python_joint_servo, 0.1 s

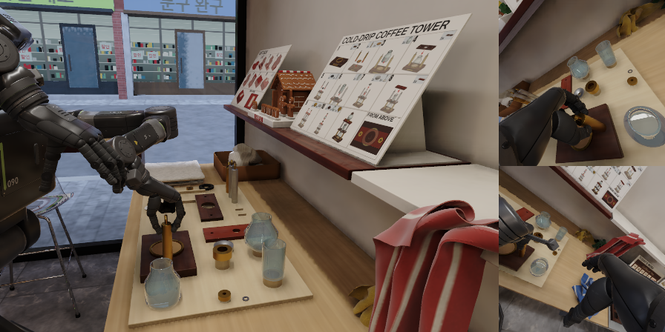R joints 112 70 -64 133 -88 94 -126, 361 -243 1095, 0 0 -100, 99 17 0, 96, tips 15 -12 123, 21 106 124, 4 106 125, -13 107 122, -28 104 102. L joints 99 8 -95 107 62 -108 127, 436 -14 903, 0 0 -100, -86 -52 0, 19, tips 16 -28 125, 23 -62 125, 6 -62 125, -10 -40 64, -21 -39 58. Torso joints 235. Base. Camera 642 -770 1281, 0 96 -27, 100 1 2
right.servo_j([1.952, 1.224, -1.125, 2.320, -1.533, 1.640, -2.203])
right.gripper.move(0.096)
right.move_thumb(0.015, -0.012, 0.123)
right.move_index(0.021, 0.106, 0.124)
right.move_middle(0.004, 0.106, 0.125)
right.move_ring(-0.013, 0.107, 0.122)
right.move_little(-0.028, 0.104, 0.102)
left.servo_j([1.719, 0.138, -1.661, 1.871, 1.088, -1.885, 2.216])
left.gripper.move(0.019)
left.move_thumb(0.016, -0.028, 0.125)
left.move_index(0.023, -0.062, 0.125)
left.move_middle(0.006, -0.062, 0.125)
left.move_ring(-0.010, -0.040, 0.064)
left.move_little(-0.021, -0.039, 0.058)
torso.move(0.235)
base.move(0.000, 0.000, 0.000)

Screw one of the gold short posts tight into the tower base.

right.servo_j([1.951, 1.224, -1.125, 2.320, -1.534, 1.639, -2.204])
left.servo_j([1.754, 0.285, -1.695, 2.016, 0.979, -1.601, 1.829])
left.gripper.move(0.004)
left.move_thumb(0.015, -0.039, 0.122)
left.move_index(0.023, -0.057, 0.124)
left.move_middle(0.006, -0.058, 0.124)
left.move_ring(-0.010, -0.040, 0.061)
left.move_little(-0.020, -0.039, 0.055)
